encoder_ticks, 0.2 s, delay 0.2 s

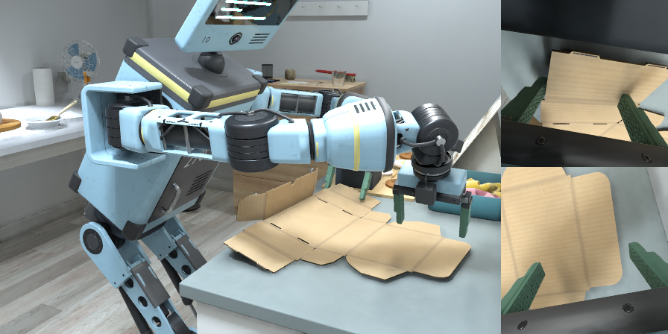R joints 122 15 -81 41 101 -86 -57, 700 -140 89, 4 34 -94, 99 -13 0, 107. L joints 109 52 -80 115 -81 73 -36, 451 154 29, -7 -42 -91, 99 -12 -2, 90. Torso joints 354. Base. Camera 780 -1100 447, -42 87 -27, 90 44 1
3431,2223,1121,2510,3194,1074,1399,107,3285,2644,1135,3361,1125,2884,1636,90,354,0,0,2048

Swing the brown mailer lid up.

3416,2223,1120,2510,3190,1085,1394,107,3288,2635,1118,3339,1129,2878,1615,90,356,0,0,2048
